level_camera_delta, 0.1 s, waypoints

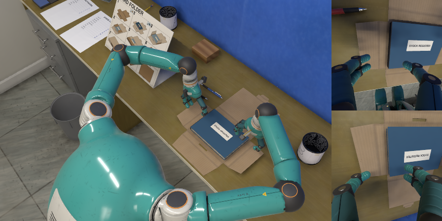R 249 1221 751, -14 98 16, -63 -21 75, 74, tips 0 -45 144, 12 46 146, -12 46 146. L 51 1220 914, 14 98 -16, 63 -21 -75, 71, tips 0 44 143, 12 -44 145, -12 -44 145. Base. Camera 1302, -5 80 60, 100 7 0

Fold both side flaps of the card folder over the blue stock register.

R510505490502500501505t500496502i500502501m500502501 L490505510496501498507t500502502i500496502m500496502 B500500500
